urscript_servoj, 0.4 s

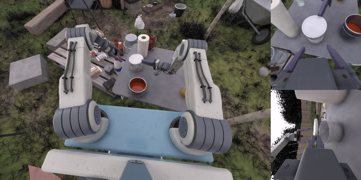R joints 4 83 79 106 72 -72, 833 -1 120, 41 89 -21, -9 -19 -98, 9. L joints 16 77 51 45 69 -124, 852 184 137, 6 -67 -74, -100 -9 0, 80. Torso joints 730. Camera 224 6 752, 47 4 -88, 10 -100 0
servoj([0.0695, 1.4432, 1.3853, 1.8582, 1.2611, -1.2605]) # right
rq_move(227) # right
servoj([0.2815, 1.3488, 0.8815, 0.7797, 1.2121, -2.1658]) # left
rq_move(0) # left
set_torso([0.730])

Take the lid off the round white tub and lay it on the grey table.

servoj([0.0815, 1.4158, 1.4547, 1.9150, 1.2503, -1.3028]) # right
rq_move(254) # right
servoj([0.2707, 1.2932, 0.9936, 0.7946, 1.1434, -2.1567]) # left
